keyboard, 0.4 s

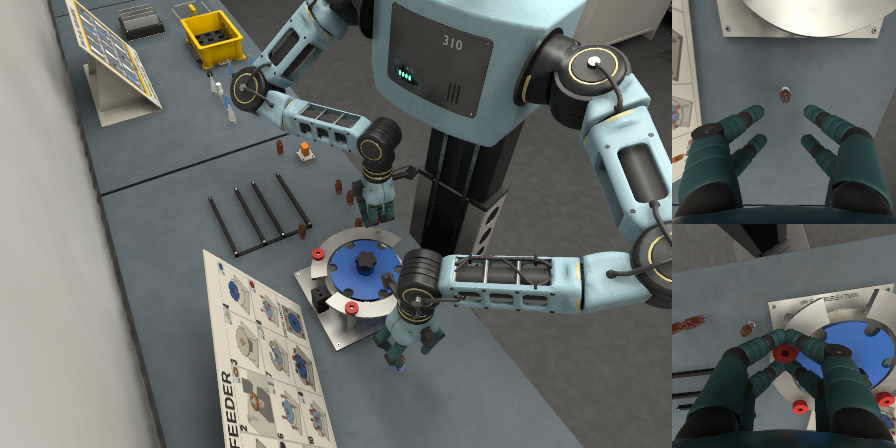R 70 784 692, 0 100 0, 34 0 -94, 0, tips 19 -4 131, 19 7 130, -19 7 131, -19 -4 130. L 114 789 382, 0 100 0, 89 0 46, 40, tips 19 28 131, 19 -29 131, -19 -28 131, -19 28 131. Base. Camera 1753, -1 76 65, 100 2 0

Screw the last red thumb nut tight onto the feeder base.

R> d5 f13 s2 q2 L> x1
